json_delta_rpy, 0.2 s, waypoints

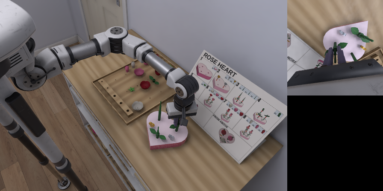R 493 -497 107, 0 0 -100, -66 75 0, 14. Base. Camera 3 -637 858, 55 35 -76, 54 -84 0

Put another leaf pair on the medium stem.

{"arm": {"position": {"x": 0.2, "y": 0.0, "z": 0.4}, "rotation": {"roll": -0.3, "pitch": 0.4, "yaw": 0.0}, "grip": 0.23}, "base": {"forward": -0.7, "left": -0.4, "turn_left": 0.0}}
